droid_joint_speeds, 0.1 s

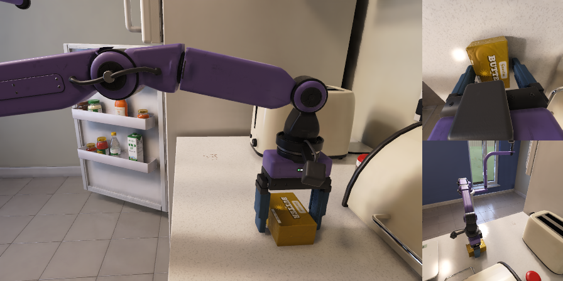R joints 21 -13 76 24 0 80 -99, 676 -130 19, 0 0 -100, 100 1 0, 84. Camera 500 -511 300, 10 94 -33, 99 -10 3

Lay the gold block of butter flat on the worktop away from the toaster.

[-0.02, 0.02, -0.05, -0.01, 0.00, 0.06, 0.00, 0.10]
